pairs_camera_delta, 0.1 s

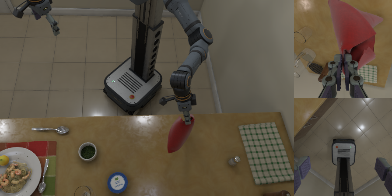R -407 -294 1005, -8 45 89, -75 -62 24, 106. L 177 95 1065, 23 70 67, 7 -70 71, 3. Camera 1295, 8 -45 -89

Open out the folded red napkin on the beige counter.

R: position x=+0 y=+0 z=+0 grip=+1 | L: position x=+4 y=-3 z=+0 rotation rx=+2.0 ry=+0.9 rz=+4.2 grip=-3
